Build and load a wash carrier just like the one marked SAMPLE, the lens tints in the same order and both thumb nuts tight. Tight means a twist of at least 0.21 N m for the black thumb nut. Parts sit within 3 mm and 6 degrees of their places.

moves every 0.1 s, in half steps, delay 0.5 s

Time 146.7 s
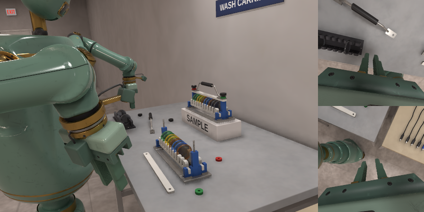C514 R474563351516596525584501446026e406513296 L456578563501600499536499407014e393490565

L450508596e496524504
L462506577e501522506
L477502552
L488502526
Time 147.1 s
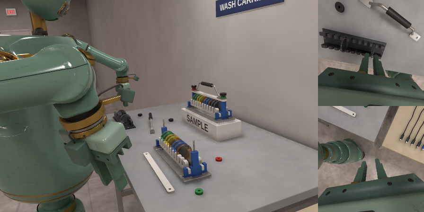C514 R474563351516596525584501446026e406513296 L443581586502600499536499407014e384491562

L497500508
hold
hold
hold
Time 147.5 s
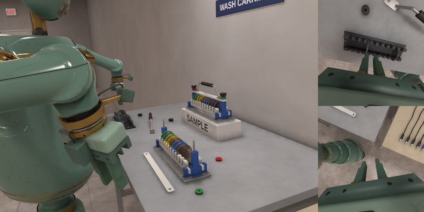C514 R474563351516596525584500446026e406513296 L433582605502600499536499407014e382496563

hold
hold
L502498499
hold
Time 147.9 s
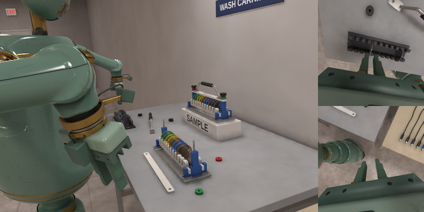C514 R474563351516596525584500446026e406513296 L432582607501600500536500407014e383497563

hold
L500500500
hold
L500510500
L500530500
L500544500
L498550501
L498548501
L500542500
